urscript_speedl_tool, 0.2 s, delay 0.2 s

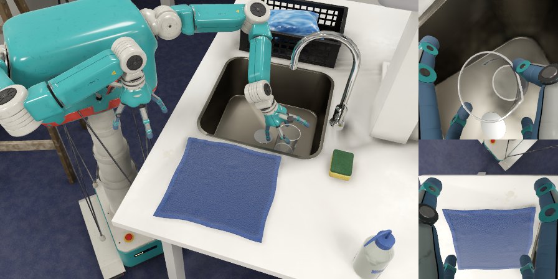R -196 790 786, 0 100 0, 89 0 45, 126, tips 0 -73 123, 72 0 123, 0 72 123, -72 0 123. L 275 1038 961, 56 83 -7, -10 -1 -99, 69, tips 0 44 123, 76 0 122, 0 -38 123, -75 0 122. Camera 1923, 0 75 67, 100 0 0

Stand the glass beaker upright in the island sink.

speedl(in_tool([0.000, 0.000, 0.000, 0.00, 0.00, 0.00]), a=5) # right
rq_move(0) # right
set_thumb([0.000, 0.000, 0.000]) # right
set_index([0.000, 0.000, 0.000]) # right
set_middle([0.000, 0.000, 0.000]) # right
set_ring([0.000, 0.000, 0.000]) # right
speedl(in_tool([-0.059, 0.002, 0.090, 0.00, -0.01, 0.01]), a=5) # left
rq_move(146) # left
set_thumb([0.000, 0.000, 0.000]) # left
set_index([0.000, 0.000, 0.000]) # left
set_middle([0.000, 0.000, 0.000]) # left
set_ring([0.000, 0.000, 0.000]) # left
